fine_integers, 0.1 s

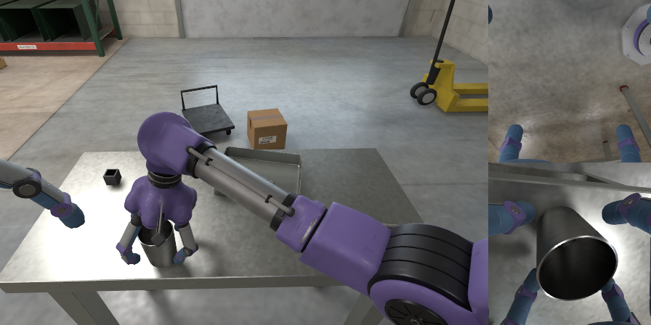R 766 -263 52, 18 17 -97, 98 -10 16, 101, tips 0 -62 179, 60 -1 179, 0 58 179, -59 0 179. L 736 -21 330, 0 0 -100, -46 -89 0, 195, tips 0 110 179, 110 0 179, 0 -110 179, -110 0 179. Camera 412 -44 576, 40 -66 -64, -85 -52 0
76553,-26259,5164,-22966,-21040,-3810,10062,0,-6240,17870,6009,-62,17878,-4,5782,17889,-5864,-24,17873,73565,-2140,33019,-30504,7491,-18,19540,0,10979,17881,10987,-2,17877,-2,-10986,17877,-10987,2,17877

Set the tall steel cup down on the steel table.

76549,-26263,5156,-22968,-21038,-3808,10375,0,-6257,17874,6242,-3,17879,-4,6260,17856,-6142,-25,17883,73558,-2148,33018,-30504,7493,-18,19540,0,10979,17881,10987,-2,17877,-2,-10987,17877,-10987,2,17877
